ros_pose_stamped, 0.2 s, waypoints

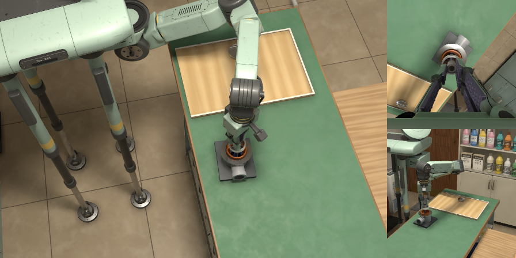R 420 -441 146, 0 0 -100, -92 -40 0, 19. Camera 119 -1011 1423, 13 44 -89, 95 -31 -1
pose: {position: {x: 0.4203, y: -0.4406, z: 0.1465}, orientation: {x: -0.837, y: 0.547, z: -0.001, w: 0.001}}
gripper: {position: 0.0189}

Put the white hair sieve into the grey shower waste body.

pose: {position: {x: 0.4216, y: -0.4407, z: 0.1318}, orientation: {x: -0.837, y: 0.547, z: -0.001, w: 0.001}}
gripper: {position: 0.0095}
